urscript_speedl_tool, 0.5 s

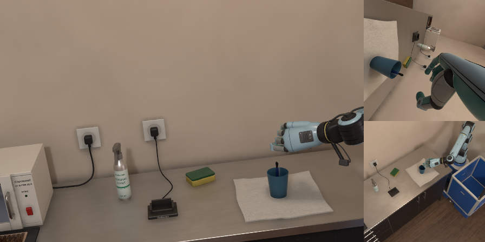R 267 716 1560, -18 39 90, -98 0 -20, 38, tips 17 17 138, 18 94 139, 8 51 88, -12 48 79, -26 46 71. Camera 921, -4 36 93, 99 10 0

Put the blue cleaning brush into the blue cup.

halt
